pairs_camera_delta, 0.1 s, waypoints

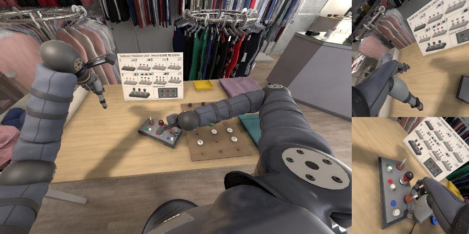R -17 70 612, -2 64 76, -43 -70 58, 12, tips 17 28 107, 18 65 108, 6 45 66, -10 42 59, -22 41 54. L -305 -83 490, 0 67 74, 47 65 -59, 96, tips 15 12 123, 21 -106 124, 4 -106 125, -13 -107 122, -28 -104 102. Base. Camera 545, 0 -67 -74

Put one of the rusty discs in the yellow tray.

R: position x=+0 y=-2 z=-2 rotation rx=-0.7 ry=+0.5 rz=-0.3 grip=-12 thumb thumb_x=+0 thumb_y=+2 thumb_z=-1 index index_x=+1 index_y=-4 index_z=-1 middle middle_x=+0 middle_y=+0 middle_z=+0 ring ring_x=+0 ring_y=-2 ring_z=+1 little little_x=+0 little_y=+0 little_z=+0 | L: position x=+0 y=+0 z=+0 | base forward=+1 left=+0 turn_left=+0.0
